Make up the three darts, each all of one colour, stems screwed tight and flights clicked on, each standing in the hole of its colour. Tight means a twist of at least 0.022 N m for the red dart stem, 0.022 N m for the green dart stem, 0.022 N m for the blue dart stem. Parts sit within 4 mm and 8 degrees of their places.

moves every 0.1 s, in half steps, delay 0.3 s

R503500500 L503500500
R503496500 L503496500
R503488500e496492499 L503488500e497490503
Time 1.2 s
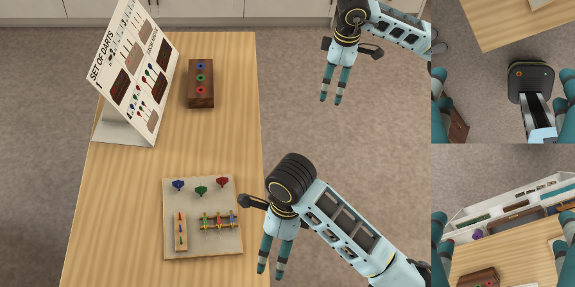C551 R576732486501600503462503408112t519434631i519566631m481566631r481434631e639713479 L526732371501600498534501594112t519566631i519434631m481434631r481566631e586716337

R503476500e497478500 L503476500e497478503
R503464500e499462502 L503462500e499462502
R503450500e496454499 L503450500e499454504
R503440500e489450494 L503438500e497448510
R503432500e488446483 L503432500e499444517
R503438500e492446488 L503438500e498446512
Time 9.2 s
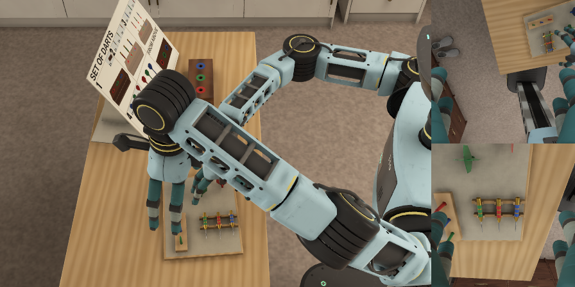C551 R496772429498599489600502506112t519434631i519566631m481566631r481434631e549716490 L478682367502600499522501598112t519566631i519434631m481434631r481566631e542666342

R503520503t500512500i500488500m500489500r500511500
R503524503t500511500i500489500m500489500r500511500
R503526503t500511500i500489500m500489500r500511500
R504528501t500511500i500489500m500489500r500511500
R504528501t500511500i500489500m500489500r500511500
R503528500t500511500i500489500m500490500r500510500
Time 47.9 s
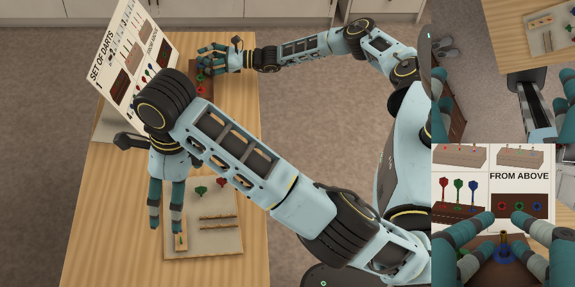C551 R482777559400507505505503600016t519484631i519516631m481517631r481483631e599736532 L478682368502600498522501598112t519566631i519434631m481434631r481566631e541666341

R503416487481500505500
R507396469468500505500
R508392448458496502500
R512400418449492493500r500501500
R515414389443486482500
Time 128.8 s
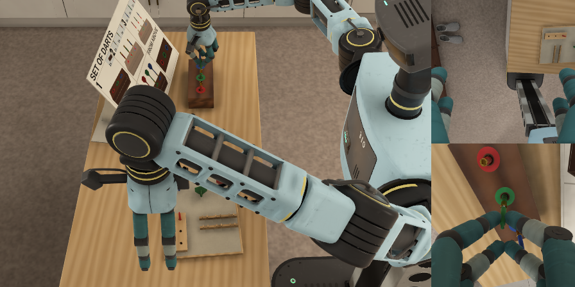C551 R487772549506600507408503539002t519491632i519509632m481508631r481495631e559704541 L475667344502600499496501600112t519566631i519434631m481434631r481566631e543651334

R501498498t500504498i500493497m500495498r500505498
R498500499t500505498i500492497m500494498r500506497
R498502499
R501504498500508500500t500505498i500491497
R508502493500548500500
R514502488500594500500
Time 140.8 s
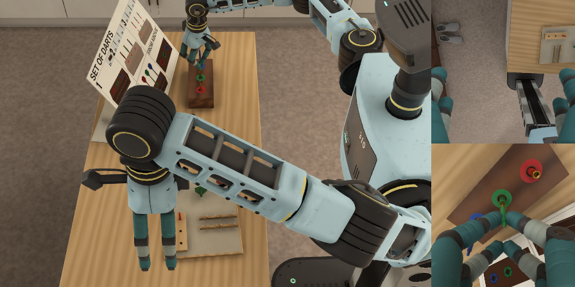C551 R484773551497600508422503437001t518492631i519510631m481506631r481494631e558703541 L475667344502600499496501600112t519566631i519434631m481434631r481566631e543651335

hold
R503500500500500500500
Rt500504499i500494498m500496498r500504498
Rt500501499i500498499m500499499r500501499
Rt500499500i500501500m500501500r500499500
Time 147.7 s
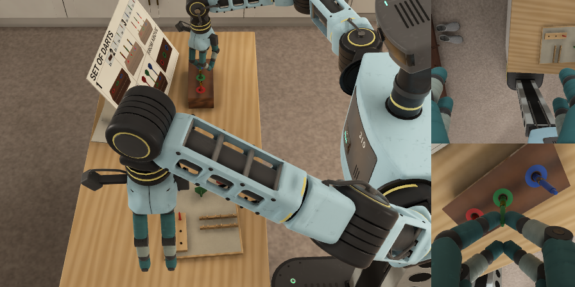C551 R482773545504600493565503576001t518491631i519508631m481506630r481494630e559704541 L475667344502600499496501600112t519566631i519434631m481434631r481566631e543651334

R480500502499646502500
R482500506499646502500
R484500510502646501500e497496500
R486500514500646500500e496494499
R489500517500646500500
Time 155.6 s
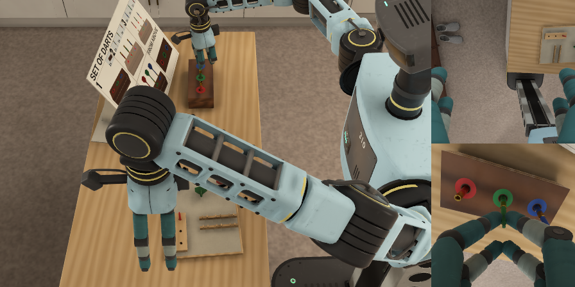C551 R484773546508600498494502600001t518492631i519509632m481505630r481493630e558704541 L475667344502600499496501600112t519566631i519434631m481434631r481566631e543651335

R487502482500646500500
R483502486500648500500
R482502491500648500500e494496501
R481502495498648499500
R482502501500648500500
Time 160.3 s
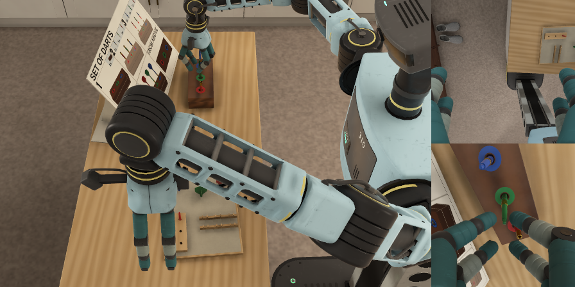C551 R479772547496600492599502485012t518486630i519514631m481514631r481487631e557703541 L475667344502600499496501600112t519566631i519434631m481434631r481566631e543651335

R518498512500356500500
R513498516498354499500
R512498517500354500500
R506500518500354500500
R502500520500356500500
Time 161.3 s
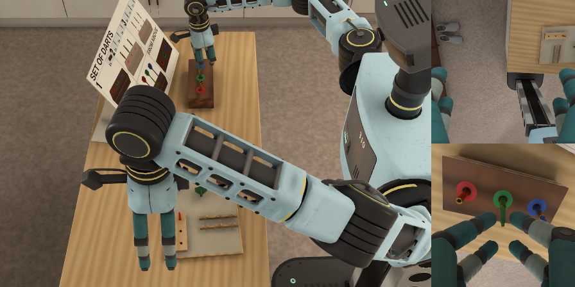C551 R484772546509600500466503594012t518486630i519514631m481514631r481487631e558704541 L475667344502600499496501600112t519566631i519434631m481434631r481566631e543651335

R500500500502476501500
hold
hold
hold
R504498498
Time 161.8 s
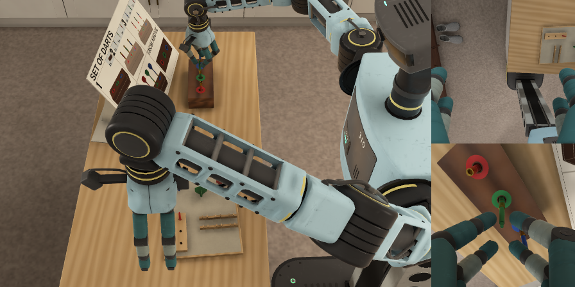C551 R485773548507600505418503557012t518486630i519514631m481514631r481487631e557703541 L475667344502600499496501600112t519566631i519434631m481434631r481566631e543651335

Rt500503500i500496500m500496500r500504500
hold
R504498498t500503500i500496500m500496500r500504500
Rt500503500i500496500m500496500r500504500
Rt500503500i500496500m500496500r500504500
Rt500504500i500496500m500496500r500504500
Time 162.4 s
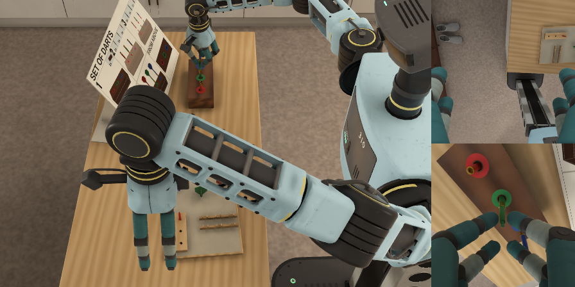C551 R486773548507600506418502557006t518489630i519511631m481511631r481490631e558703541 L475667344502600499496501600112t519566631i519434631m481434631r481566631e543651335

Rt500498500i500501500m500496500r500504500
Rt500502499i500496498m500497498r500503498
R504500498t500503498i500493497m500495497r500505497
hold
R504502498500508500500t500504499m500495498r500505498
R508502493500546500500
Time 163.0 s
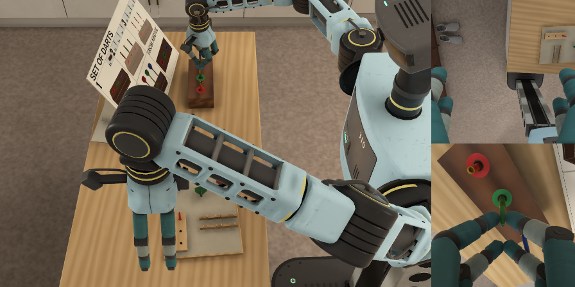C551 R486773548507600506418502557003t518490630i519509631m481507630r481494630e558703541 L475667344502600499496501600112t519566631i519434631m481434631r481566631e543651335

R512502489500590500500
R513500484500622500500
R512500482501636498500
R506500479501640498500
R505500478501640498500
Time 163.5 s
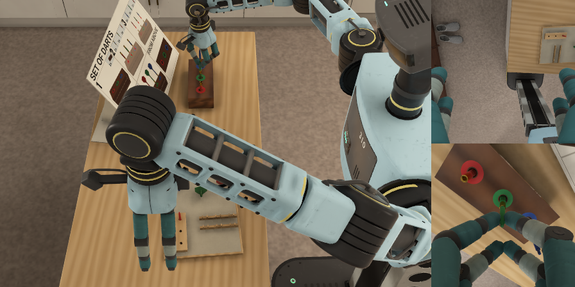C551 R486773547508600503440502580002t518491631i519508631m481507630r481494630e558704541 L475667344502600499496501600112t519566631i519434631m481434631r481566631e543651335

R499500479500640500500
R496502479500640500500
R491500482500640500500
R488500483500638500500e494496501
R486500486500638500500e496494499
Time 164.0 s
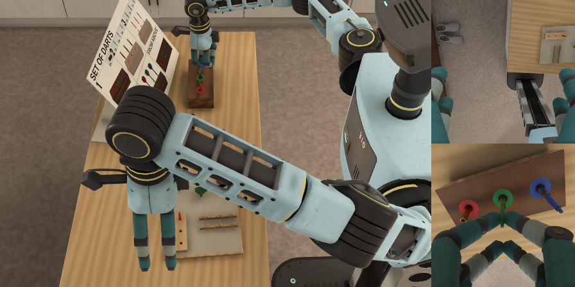C551 R483773545507600495538502592002t518491631i519508631m481507630r481494630e558704541 L475667344502600499496501600112t519566631i519434631m481434631r481566631e543651335

R483500489500638500500
R481500495500640500500
R483500499500640500500
R483500505500638500500
R484500507500638500500
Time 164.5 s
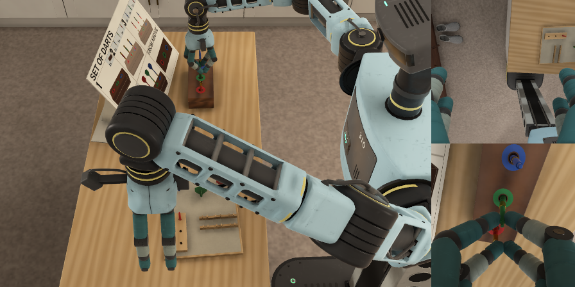C551 R480773546499600491599502514002t518491631i519508631m481507630r481494630e558704541 L475667344502600499496501600112t519566631i519434631m481434631r481566631e543651335

R486500512500638500500
R489500514500638500500
R492500517500638500500
R496500517500640500500
R499500520502640501500
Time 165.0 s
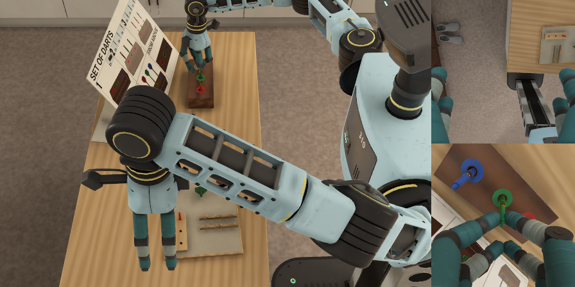C551 R480773550492600496562502421002t518491631i519508631m481507630r481494630e558704541 L475667344502600499496501600112t519566631i519434631m481434631r481566631e543651335

R503500518502638501500
R506500518502638501500e496494502
R510500516500638500500
R514500514500638500500
R517500511500632500500
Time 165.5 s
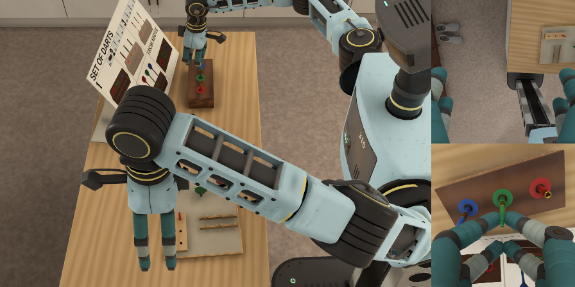C551 R482773552493600505463502407002t518491631i519508631m481507630r481494630e558704541 L475667344502600499496501600112t519566631i519434631m481434631r481566631e543651335

R513500506500592500500
R507500503501548498500
R503500500
hold
R501500498502500501500
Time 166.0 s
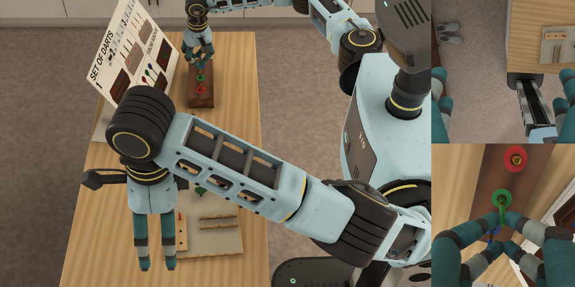C551 R485773551500600508404503473001t518491631i519508631m481507630r481494630e558704541 L475667344502600499496501600112t519566631i519434631m481434631r481566631e543651335

hold
hold
Rt501503499i500496499m500496499r500504499
Rt500501500i500499500m500499500r500501500
Rt500499500i500501500m500501500r500499500
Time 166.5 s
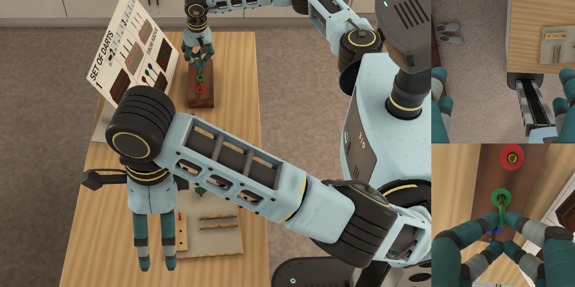C551 R485773551500600509403503475001t518491631i519508631m481507630r481494630e557704541 L475667344502600499496501600112t519566631i519434631m481434631r481566631e543651335

Rt500496500i500503500m500503500r500497500
Rt500496500i500504500m500504500r500496500
hold
Rt500499500m500504500r500496500
Rr500496500
R503496497500492500500i500501500
R497494495500454500500
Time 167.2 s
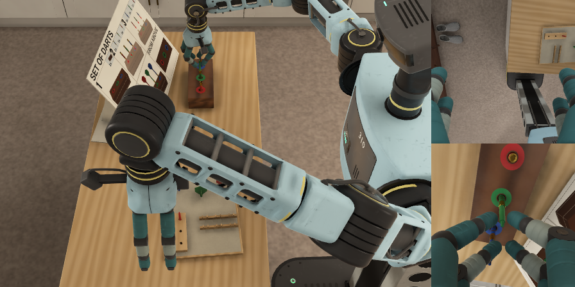C551 R485774551500600509403503475010t518486631i519513631m481511631r481490631e558704541 L475667344502600499496501600112t519566631i519434631m481434631r481566631e543651335

R490490490500412500500m500501500
R487488484500380500500
R487490482500368500500
R491492480500364500500
R493496479500364500500
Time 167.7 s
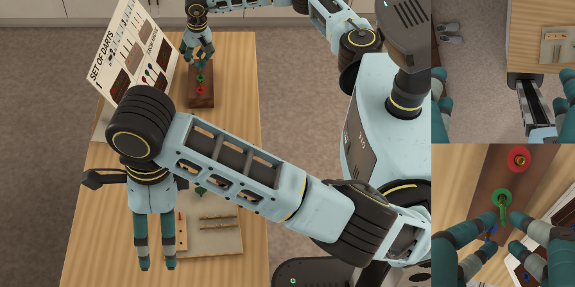C551 R484773551498600509416503445011t518487631i519514631m481513631r481486631e558704541 L475667344502600499496501600112t519566631i519434631m481434631r481566631e543651335

R499496479500364500500
R503498480500364500500e494496501
R508498478498364499500e494494498
R511498480500364500500
R514500483500364500500
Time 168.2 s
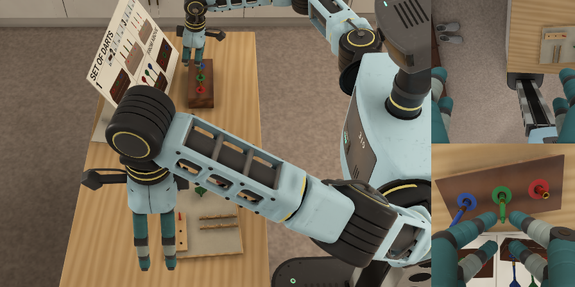C551 R481772551492600503492503400011t518487631i519514631m481514631r481486631e558704541 L475667344502600499496501600112t519566631i519434631m481434631r481566631e543651335

R517504485500364500500
R520508488500364500500
R520510491497368500500
R519510495497388500500
R514510498500416500500
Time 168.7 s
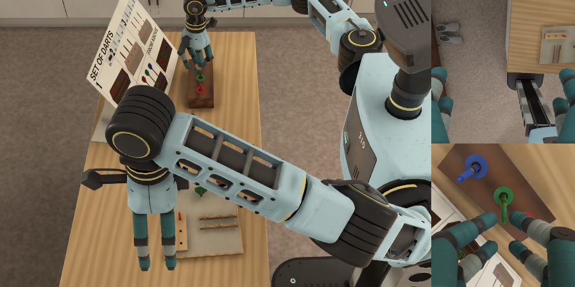C551 R479773548494600494587502450011t518487631i519514631m481514631r481486631e557704541 L475667344502600499496501600112t519566631i519434631m481434631r481566631e543651335

R508506499500452500500
R507502498500478500500
R504498498
hold
hold
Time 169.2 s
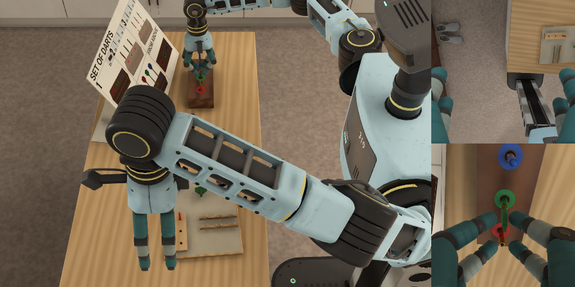C551 R479775546499600491599502514011t518487631i519514631m481514631r481486631e557704541 L475667344502600499496501600112t519566631i519434631m481434631r481566631e543651335

Rt500504500i500495500m500495500r500505500
hold
Rt500504500i500495500
Rt500504500i500495500m500495500r500505500
Rt501499500i500500499m500495500r500505500
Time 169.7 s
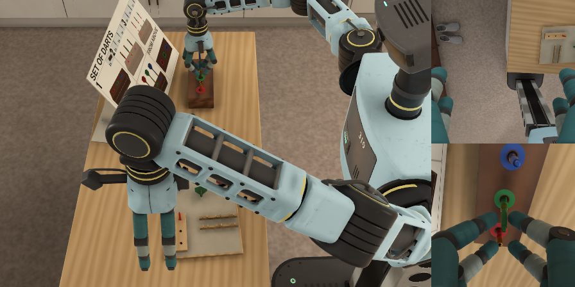C551 R479775546500600491599502517007t518488631i519512631m481512631r481488631e557704541 L475667344502600499496501600112t519566631i519434631m481434631r481566631e543651335

Ri500500499m500495500r500505500
R503498500t500504498i500493497m500497498r500503498
Rt500506498i500491497m500495497r500505497
hold
R504498498
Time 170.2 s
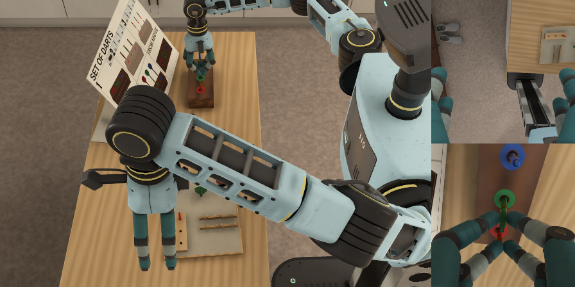C551 R479775546500600491599502517005t519489631i519510631m481507632r481493632e557704541 L475667344502600499496501600112t519566631i519434631m481434631r481566631e543651335

hold
hold
R503504500502506501500t500506497i500489495m500493496r500507496
R503508500502516501500t500513494i500479489m500483490r500517490
R498508499500540500500t500520489i500469480m500473482r500527482
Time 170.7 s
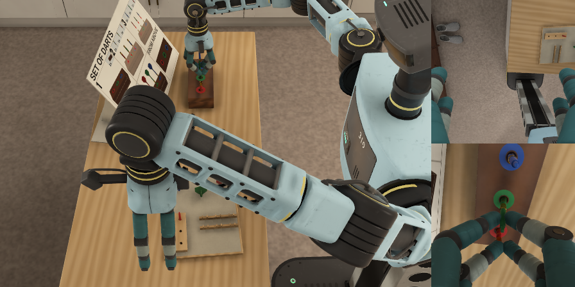C551 R480775546500600491599502517002t519491631i519509631m481506631r481494631e557704541 L475667344502600499496501600112t519566631i519434631m481434631r481566631e543651335

R493506499500562500500t500521488i500467478m500471480r500529480
R489506501500578500500
R488508503500584500500
R490508502500586500500t500520489
R492508504499588502500
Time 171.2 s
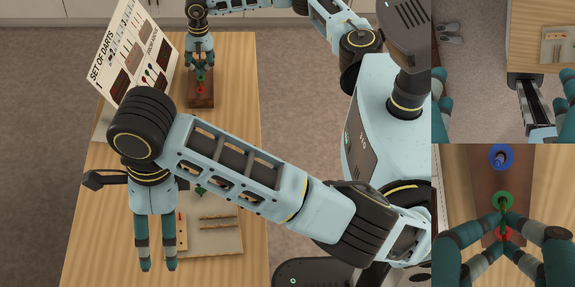C551 R479776547497600492599502485000t519492630i519508631m481505629r481495629e557705541 L475667344502600499496501600112t519566631i519434631m481434631r481566631e543651335

R492508507499588502500
R492508509499584502500
R494508508499560502500
hold
hold
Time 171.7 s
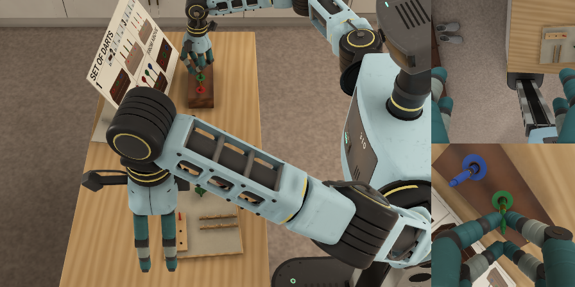C551 R480776549493600496574503433000t518492630i519508631m481505629r481495629e558705541 L475667343502600499496501600112t519566631i519434631m481434631r481566631e543651335

hold
hold
R503502500
R503498500t500515492i500474485m500478486r500522486
R501498498t500505498i500491496m500492496r500508496
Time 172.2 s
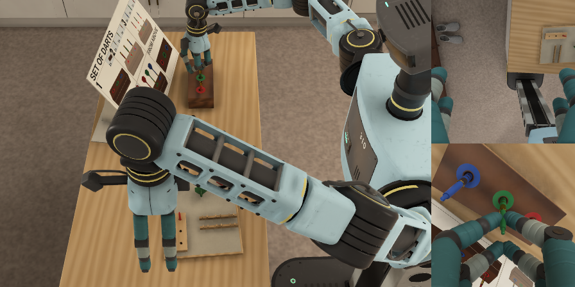C551 R480776550491600497560503420000t518492630i519508631m481505629r481495629e558705541 L475667343502600499496501600112t519566631i519434631m481434631r481566631e543651335

R501498498t500499500i500501500m500501500r500499500
Rt500497500i500503500m500503500r500497500
Rt500497500i500504500m500503500r500497500
hold
Rm500503500r500497500
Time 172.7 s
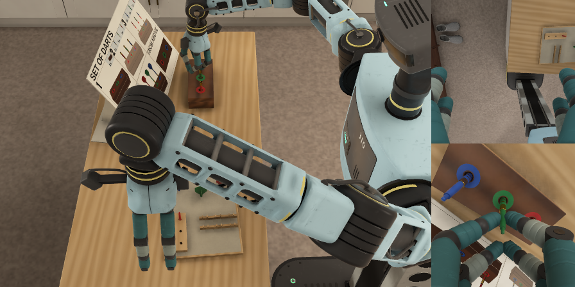C551 R480775550491600497560503420005t518489630i519510631m481508630r481492630e558705541 L475667344502600499496501600112t519566631i519434631m481434631r481566631e543651335

Rt500499501i500502500m500504501r500496501
R503494497t500498501m500504501r500496501
R503482497m500504501r500496501
R503462497i500501500
R502436494500494500500e500482503
R503416484501484498500
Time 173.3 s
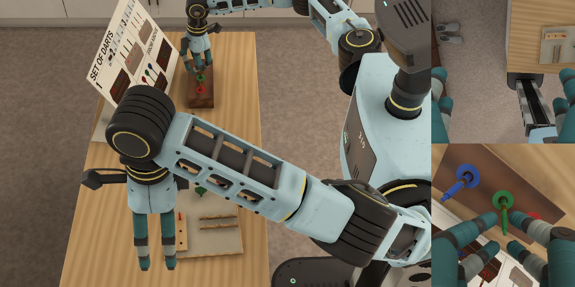C551 R480775550491600497560503420011t518487631i519514631m481512631r481488631e558705541 L475667344502600499496501600112t519566631i519434631m481434631r481566631e543651335

R501408454501470498500
R500414423500456500500t500499500
R498436388498446499500
R496458364498440499500
R496480351500438497500
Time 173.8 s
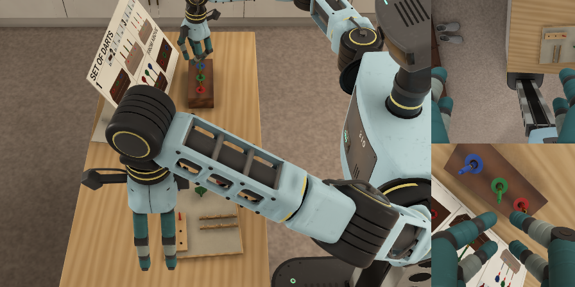C551 R479759544492600496571503430012t518486631i519514631m481514631r481486631e559701541 L475667344502600499496501600112t519566631i519434631m481434631r481566631e543650334

R496490345500438500500
R499496345500438500500e445496476 Le497504503
R500498344498438499500e438492468
R499500345498438499500
R499500345498438499500
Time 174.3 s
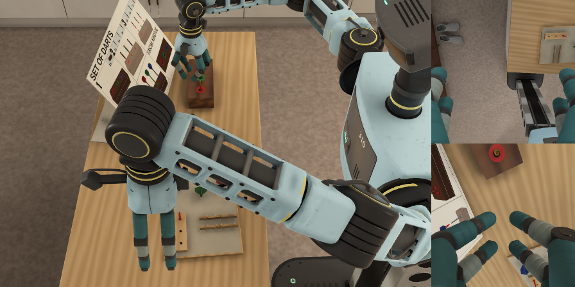C551 R476753516494600494593503463013t518485631i519514631m481514631r481486631e554701540 L475667344502600499496501600112t519566631i519434631m481434631r481566631e543650334

R496500345497438500500
R497500344497438500500
R497500344497438500500
R497502344498438499500
R496502345499438502500
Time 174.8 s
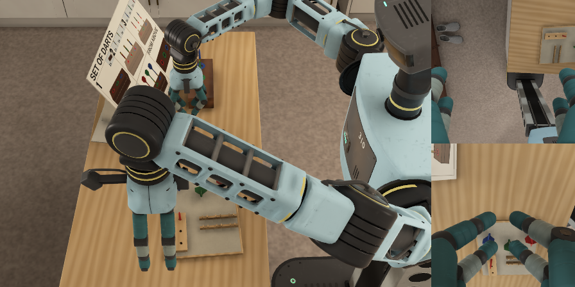C551 R474753482499600492600502509013t518485631i519514631m481514631r481486631e539700531 L475667344502600499496501600112t519566631i519434631m481434631r481566631e543651335

R494504344499438502500e424500390
R495516347499436502500e435500386
R497530354497436500500
R498550378497444500500
R501562406497454500500
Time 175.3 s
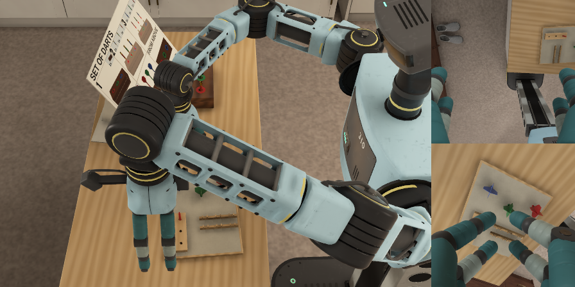C551 R472754443504600493582501557013t518485631i519514631m481514631r481486631e518700507 L475667344502600499496501600112t519566631i519434631m481434631r481566631e543651335

R502572437499466502500
R503574458497474503500
R502574476497480503500
R500574484497484503500
R502566491499490502500
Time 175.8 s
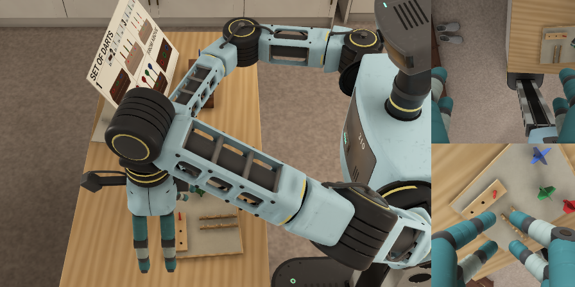C551 R471767421507600494558501581013t518485631i519514631m481514631r481486631e512705489 L475667343502600499496501600112t519566631i519434631m481434631r481566631e543651335

R503554497499492502500
R504538498
R503524500
hold
hold
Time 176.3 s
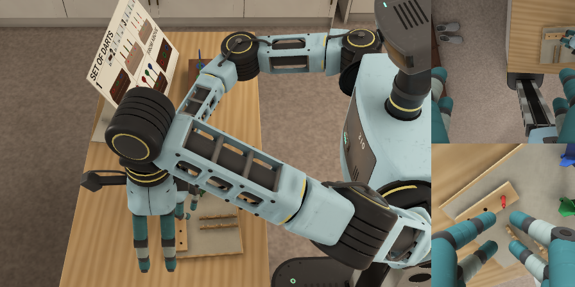C551 R471780419507600494551502586013t518485631i519514631m481514631r481486631e512711486 L475667343502600499496501600112t519566631i519434631m481434631r481566631e543651335

hold
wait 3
R502500504
hold
hold
hold
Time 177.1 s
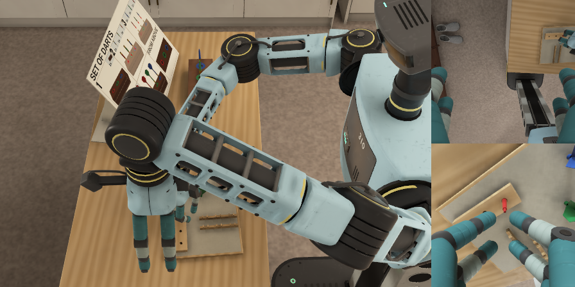C551 R471782418506600493551502586013t518485631i519514631m481514631r481486631e513712485 L475667343502600499496501600112t519566631i519434631m481434631r481566631e543651335

R504514501
R506528502
R506538502
R503536503
R503530503
R503522503
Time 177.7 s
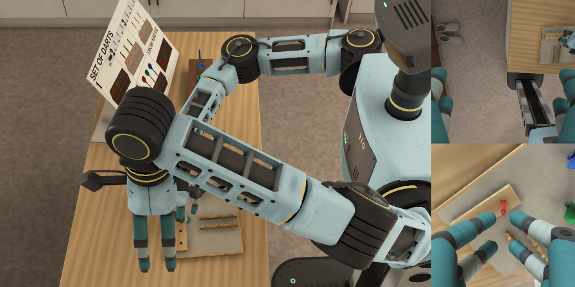C551 R472785419506600493551502586013t518485631i519514631m481514631r481486631e513713485 L475667343502600499496501600112t519566631i519434631m481434631r481566631e543651335

hold
hold
R502500501
hold
hold
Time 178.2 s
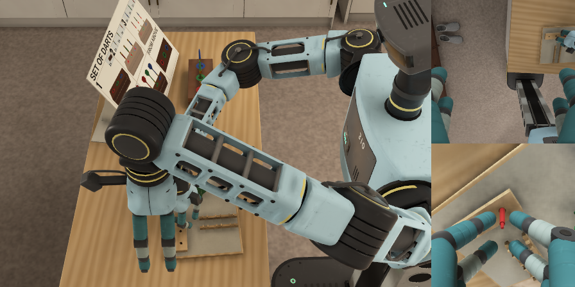C551 R472791419506600493551502586013t518485631i519514631m481514631r481486631e513716485 L475667343502600499496501600112t519566631i519434631m481434631r481566631e543651335

Rt500505500i500495500m500495500r500505500
hold
Rt500505500m500495500r500505500
Rt500505500i500495500m500495500r500505500
Rt500501500i500499500m500495500r500505500
Rm500497500r500503500
Rt500502499i500496498m500498499r500502499
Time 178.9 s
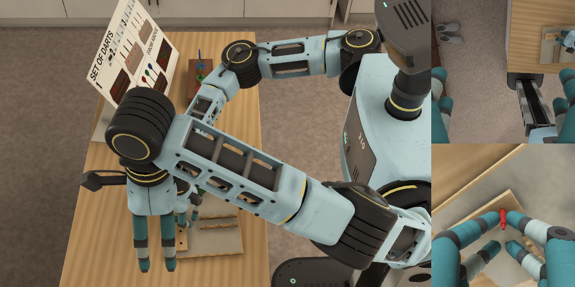C551 R472791419506600493551502586005t518490631i519510631m481510631r481490631e513716485 L475667343502600499496501600112t519566631i519434631m481434631r481566631e543651335

hold
Rt500504499i500495498m500497498r500503498
hold
hold
R502496501
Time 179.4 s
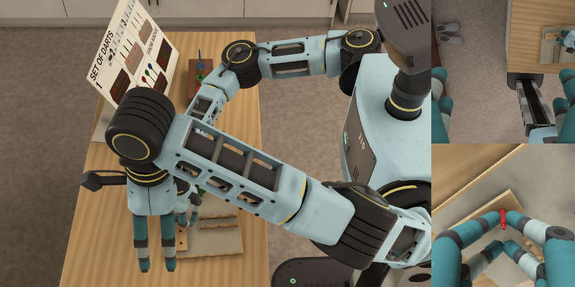C551 R472791419506600493551502586003t518491631i519510631m481507631r481493631e513716485 L475667343502600499496501600112t519566631i519434631m481434631r481566631e543651335

R502490501
R502484501
R503478503
R504468501
R502456504500496500500
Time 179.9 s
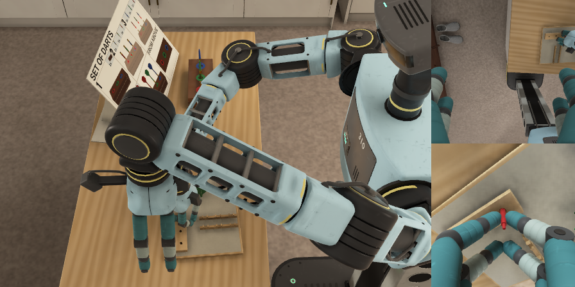C551 R472790419506600493551502586002t518491631i519510631m481507631r481493631e513716485 L475667343502600499496501600112t519566631i519434631m481434631r481566631e543651335

R505432522500480500500
R509416546500464500500
R512420587500448500500
R516440621501438498500
R518464647501434498500
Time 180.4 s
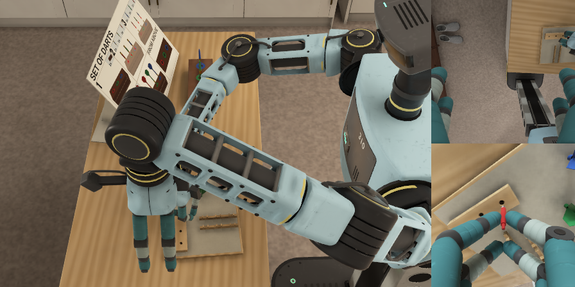C551 R472781421506600494545503589002t518491631i519510631m481507631r481493631e513710490 L475667343502600499496501600112t519566631i519434631m481434631r481566631e543651335

R519480656501434498500
R516490659501436498500
R516492659503436497500
R516492659503436497500
R516492659501436498500
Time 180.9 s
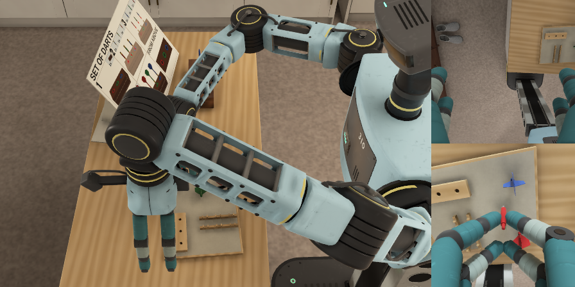C551 R476771443507600496506503600002t518491631i519510631m481507631r481493631e519706508 L475667344502600499496501600112t519566631i519434631m481434631r481566631e543651335

R516492659501436498500
R516492659501436498500e577484564
R515492658501436498500
R513490657501436498500
R510490657503436500500
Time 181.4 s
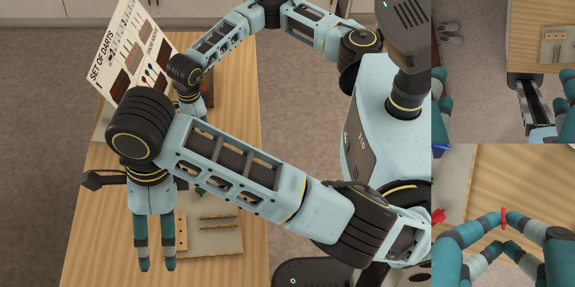C551 R480769476508600500460503592002t518491631i519510631m481507631r481493631e535704528 L475667344502600499496501600112t519566631i519434631m481434631r481566631e543651335

R510490657503434500500
R510490657503434500500
R511492652503434500500
R507500629503440500500
R503510595503446500500
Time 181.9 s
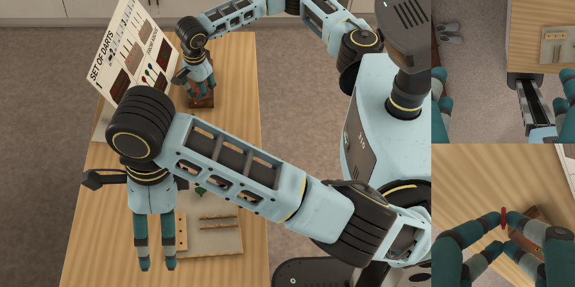C551 R484767509507600504422503562002t518491631i519510631m481507631r481493631e552702539 L475667344502600499496501600112t519566631i519434631m481434631r481566631e543651335

R499516556503460500500
R500516526503476500500
R501510508
hold
hold
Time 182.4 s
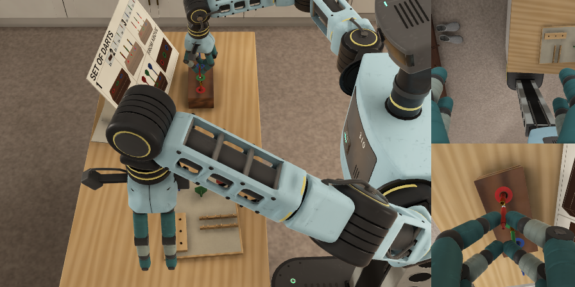C551 R487768536505600508403503524002t518491631i519510631m481507631r481493631e559702541 L475667344502600499496501600112t519566631i519434631m481434631r481566631e543651335

hold
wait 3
R501498496
R501498493
hold
hold
